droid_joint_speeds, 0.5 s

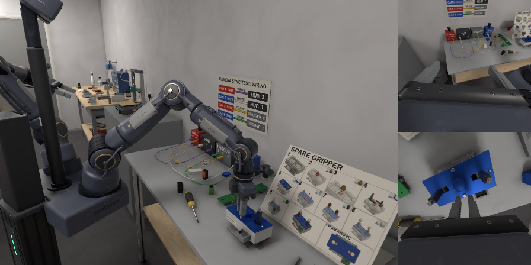R joints 33 39 -56 76 31 61 136, 258 -673 972, 0 0 -100, -68 -74 -1, 15. L joints 25 -31 -29 113 38 86 77, 250 340 1284, 69 -58 -43, -66 -75 -5, 110. Torso joints 590. Base. Camera -451 -1004 1497, 77 56 -30, 59 -81 0

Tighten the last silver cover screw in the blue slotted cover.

[0.20, -0.14, 0.43, 0.00, -0.38, -0.09, -1.76, 0.86, 0.00, 0.00, 0.00, 0.00, 0.00, 0.00, 0.00, 0.00, 0.000, 0.000, 0.000, 0.000]
